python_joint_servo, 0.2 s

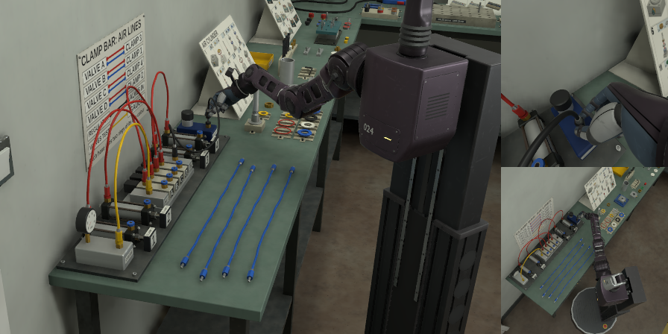R joints -16 48 95 45 47 -60 20, 112 -767 102, 72 1 -69, -19 -96 -21, 2, tips 9 29 104, 14 48 105, 5 38 52, -8 35 47, -17 32 45. Torso joints 769. Base. Camera 1131 990 924, -50 -74 -45, -84 55 3
arm.servo_j([-0.286, 0.832, 1.657, 0.784, 0.819, -1.040, 0.345])
arm.gripper.move(0.002)
arm.move_thumb(0.009, 0.029, 0.104)
arm.move_index(0.014, 0.048, 0.105)
arm.move_middle(0.005, 0.038, 0.052)
arm.move_ring(-0.008, 0.035, 0.047)
arm.move_little(-0.017, 0.032, 0.045)
torso.move(0.769)
base.move(0.000, 0.000, 0.000)

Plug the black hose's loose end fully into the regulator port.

arm.servo_j([-0.291, 0.827, 1.655, 0.813, 0.811, -1.058, 0.368])
arm.gripper.move(0.000)
arm.move_thumb(0.014, 0.048, 0.096)
arm.move_index(0.016, 0.030, 0.097)
arm.move_ring(-0.008, 0.036, 0.047)
